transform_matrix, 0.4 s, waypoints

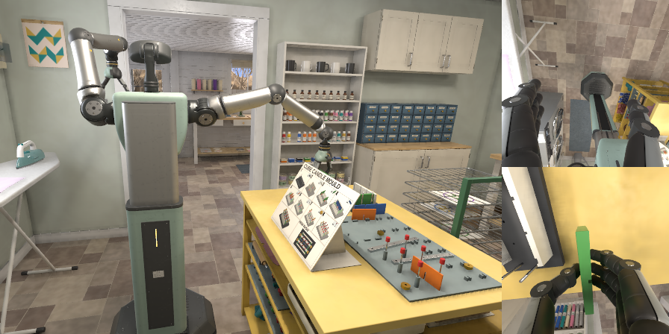R 21 -861 965, 0 0 -100, 7 100 0, 7, tips 0 -13 145, 23 12 146, 0 12 147, -23 12 146. L 509 228 1362, 0 0 -100, 0 -100 0, 126, tips 0 76 145, 23 -74 147, 0 -74 147, -23 -74 147. Base. Camera -1389 -95 1432, 93 -24 -26, -24 -97 3
right matrix: -0.998 0.069 0.001 0.021 0.069 0.998 -0.001 -0.861 -0.001 -0.001 -1.000 0.965; gripper: 0.007; thumb: 0.000 -0.013 0.145; index: 0.023 0.012 0.146; middle: 0.000 0.012 0.147; ring: -0.023 0.012 0.146
left matrix: 1.000 0.000 0.000 0.509 0.000 -1.000 0.002 0.228 0.000 -0.002 -1.000 1.362; gripper: 0.126; thumb: 0.000 0.076 0.145; index: 0.023 -0.074 0.147; middle: 0.000 -0.074 0.147; ring: -0.023 -0.074 0.147
base: 0.000 0.000 0.000

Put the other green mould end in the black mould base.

right matrix: -0.998 0.061 -0.010 0.021 0.061 0.998 -0.003 -0.860 0.009 -0.003 -1.000 0.966; gripper: 0.000; thumb: 0.000 -0.003 0.141; index: 0.023 0.008 0.145; middle: 0.000 0.005 0.144; ring: -0.023 0.008 0.145
left matrix: 1.000 0.000 0.001 0.510 0.000 -1.000 0.000 0.230 0.001 0.000 -1.000 1.362
base: -0.002 -0.004 0.000
